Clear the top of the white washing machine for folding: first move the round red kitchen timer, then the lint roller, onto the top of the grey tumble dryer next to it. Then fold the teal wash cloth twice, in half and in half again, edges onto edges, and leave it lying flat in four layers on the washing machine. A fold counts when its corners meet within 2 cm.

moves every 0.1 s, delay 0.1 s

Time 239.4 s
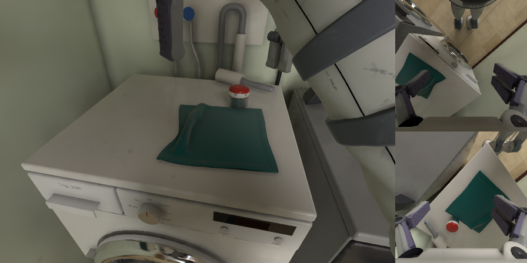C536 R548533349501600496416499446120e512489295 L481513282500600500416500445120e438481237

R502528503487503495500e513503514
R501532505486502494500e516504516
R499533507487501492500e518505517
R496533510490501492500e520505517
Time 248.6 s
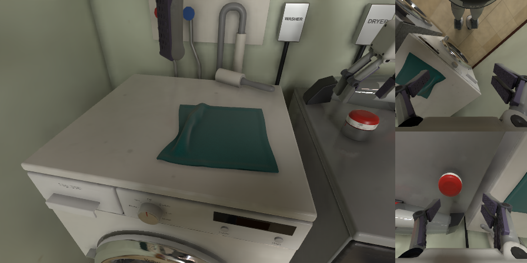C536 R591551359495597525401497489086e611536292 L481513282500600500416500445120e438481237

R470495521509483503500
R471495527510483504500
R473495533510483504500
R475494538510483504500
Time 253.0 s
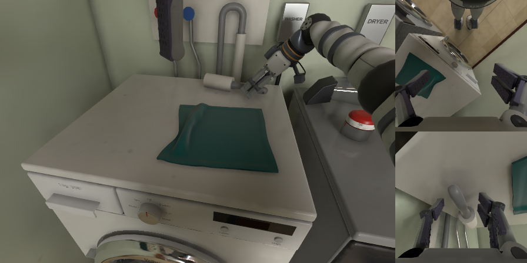C536 R547572411456582536436500423072e574534323 L481513282500600500416500445120e438481237

R500500500500500500460
R500500500500500500471
hold
hold
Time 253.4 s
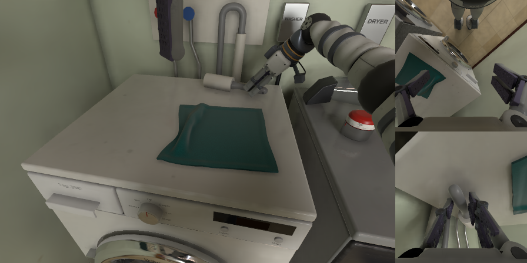C536 R547572411456582536436500423032e574534323 L481513282500600500416500445120e438481237

hold
hold
hold
R500501500500500500491
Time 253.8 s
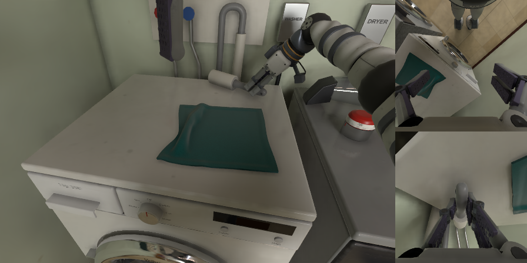C536 R547572411456582536436500423021e574534323 L481513282500600500416500445120e438481237

hold
hold
R502487496500501500500e506501498
R505473490500502500500e515497494
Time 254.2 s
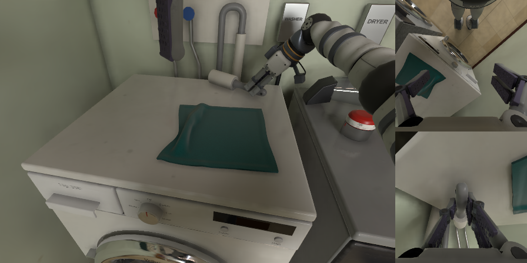C536 R547572411456582536436500423021e575535323 L481513282500600500416500445120e438481237

R510460481500505500500e529491485
R513458471500507501500e539492478
R515465461500510501500
R517474453500513501500
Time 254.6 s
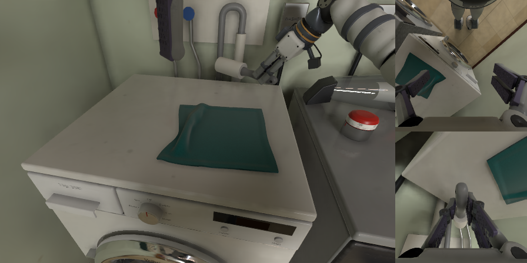C536 R551557402460582541429501429021e585532318 L481513282500600500416500445120e438481237

R518480450499514502500
R520483449498514502500
R521484449498516501500
R523486450499517501500
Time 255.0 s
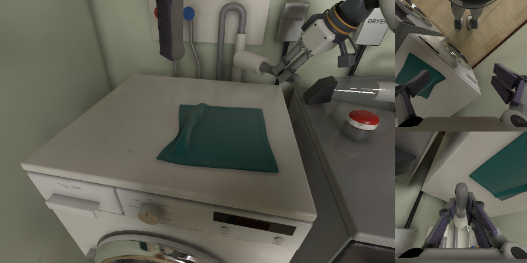C536 R559548382470582549416501446021e603534304 L481513282500600500416500445120e438481237

R524488452499518501500
R526491454498518501500
R527493458498518501500e515504471
R529495461499519501500e513504473
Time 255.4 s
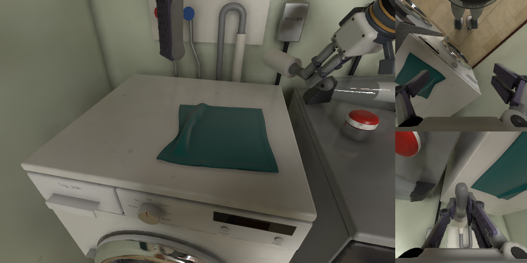C536 R569544363483582555405500470021e612537291 L481513282500600500416500445120e438481237

R530497465499519500500e511506475
R530498468499519500500
R531499470499519500500
R533500472499520500500
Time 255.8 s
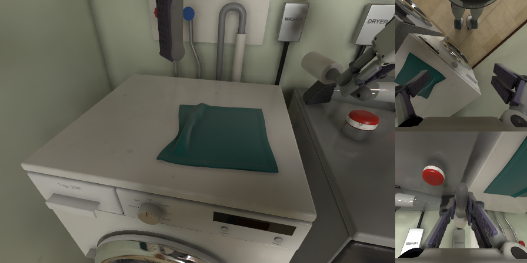C536 R581543348498582557400500497021e617540280 L481513282500600500416500445120e438481237

R535502476499520500500
R536504479500520500500e507498470
R536508482500519500500e507492463
R537511484500519500500e506488458
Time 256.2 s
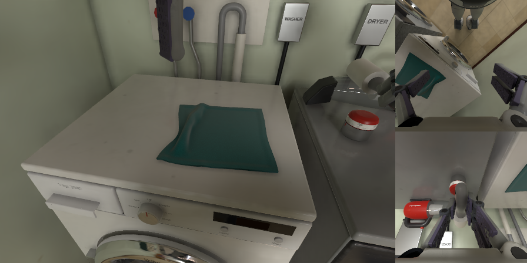C536 R595544339514582555403500525021e620541270 L481513282500600500416500445120e438481237

R538514488500519500500e503488463
R539516491501520499500
R537521492500519499500
R534525493500516500500
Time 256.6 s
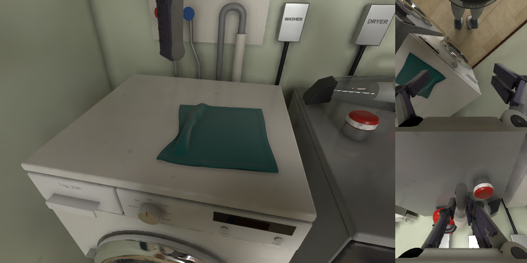C536 R611550334529582549414500551021e621537255 L481513282500600500416500445120e438481237

R526527494500512500500
R517528495501508500500
R509528496e498512488
R505528497e498516489
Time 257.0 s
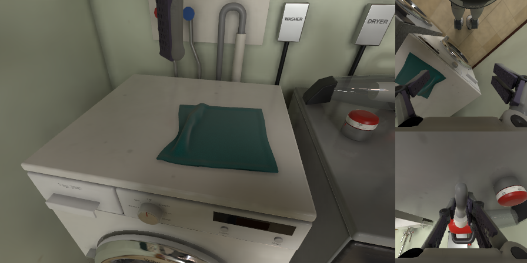C536 R621562332536582544423500564021e621539248 L481513282500600500416500445120e438481237

R503527497500500500500e498514490
R502523497
R501513498
hold
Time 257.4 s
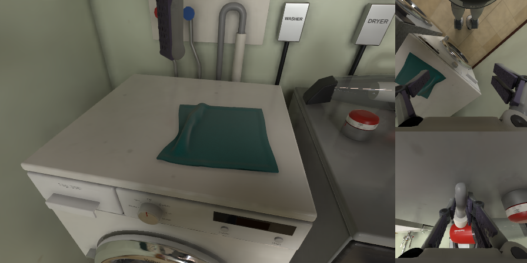C536 R622572331537582544423500564021e620544244 L481513282500600500416500445120e438481237

R500502499
hold
hold
R500500500500500500500
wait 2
